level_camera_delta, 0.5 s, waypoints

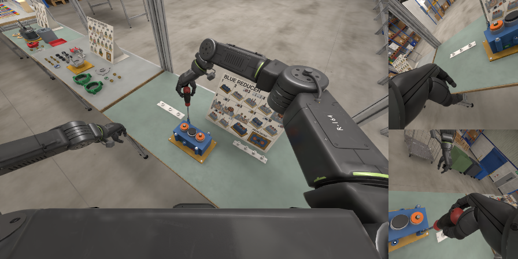R -33 403 465, 1 100 0, -100 1 -6, 31, tips 13 17 104, 20 60 106, 5 61 105, -8 33 55, -18 33 50. L -322 509 296, 0 100 0, -17 0 -99, 10, tips 13 -24 105, 13 -56 106, 5 -37 62, -9 -34 55, -18 -33 50. Base. Head 0 56. Camera 1551, 0 83 56, 100 0 0

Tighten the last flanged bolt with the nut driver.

R499500499500535500480t501519496i499490498m500490497r500501498l500500498 L500500499500500500499t500500500i500500500m500501499r500500500l500500500 B500500500 E499500
